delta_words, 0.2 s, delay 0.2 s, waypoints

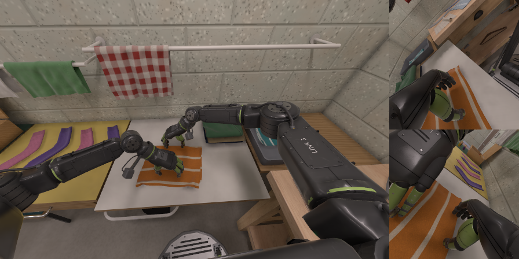R -102 537 415, 0 100 -1, -100 0 3, 64, tips 15 7 125, 21 86 125, 4 86 126, -13 87 122, -27 89 109. L -109 536 263, -1 100 0, -100 -1 3, 64, tips 15 -7 124, 21 -86 125, 4 -86 125, -13 -87 121, -27 -88 110. Base. Head -8 45. Camera 586, 0 71 70, 100 0 0

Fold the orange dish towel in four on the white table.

R down 11 tipaway 0 close 1i500500500m500500500r500500500l500500500 L left 1 down 10 away 1 tipaway 0 open 1t500500500i500500500m500500500r500500500l500498500 B500500500 E499500
